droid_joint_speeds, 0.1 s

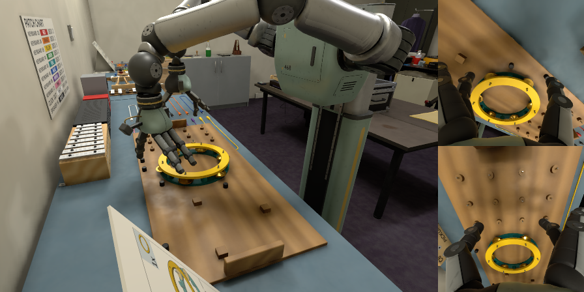R joints 122 35 -121 110 -71 20 -14, 506 -192 937, 0 0 -100, -100 9 0, 100, tips 0 -60 145, 23 100 131, 0 58 147, -23 103 129. L joints 112 0 -132 60 -65 39 -90, 656 76 912, -1 3 -100, 50 -87 -3, 126, tips 0 74 145, 23 -102 130, 0 -73 147, -23 -103 129. Torso joints 661. Base. Camera 769 685 1239, -39 -81 -43, -90 44 0

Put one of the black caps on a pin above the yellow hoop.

[0.00, 0.00, 0.00, 0.00, 0.00, 0.00, 0.00, 0.20, 0.000, 0.000, 0.000, 0.000, 0.000, 0.000, 0.000, 0.000, 0.000, 0.000, 0.000, 0.000, -0.03, 0.02, 0.00, 0.02, 0.02, -0.04, 0.02, 0.10, 0.000, -0.034, 0.000, 0.000, 0.000, 0.000, 0.000, 0.034, 0.002, 0.000, 0.000, 0.000, 0.000, 0.000, 0.000, 0.00]
